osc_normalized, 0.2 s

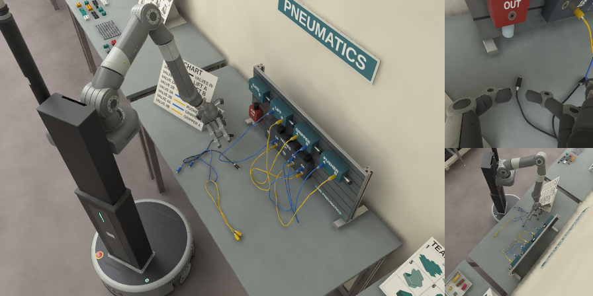R 484 -320 61, 21 -56 -80, -87 -48 11, 24, tips 0 -25 158, 30 124 157, 0 22 160, -30 125 157. Base. Camera -719 -960 1515, 57 31 -76, 46 -89 -2

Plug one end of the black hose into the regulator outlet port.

[0.024, -0.071, -0.100, 0.000, 0.000, 0.000, 0.69, 0.000, 0.000, 0.000, 0.000, 0.000, 0.000, 0.000, 0.000, 0.000, 0.000, 0.000, 0.000, 0.000, 0.000, 0.000]
